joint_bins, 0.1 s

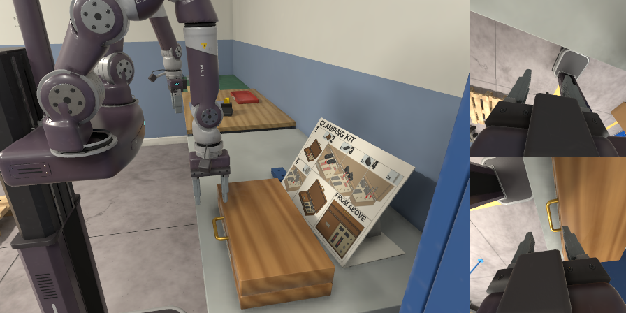R joints -5 29 22 127 0 2 -85, 326 -164 165, 0 0 -100, 100 1 0, 59. L joints 52 6 32 117 0 25 -42, 243 417 255, 0 1 -100, 17 -99 0, 65. Torso joints 876. Base. Camera 283 -830 572, 14 90 -40, 99 -16 -1

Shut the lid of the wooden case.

128 114 126 132 128 140 128 177 128 129 128 127 128 127 129 175 129 128 128 128
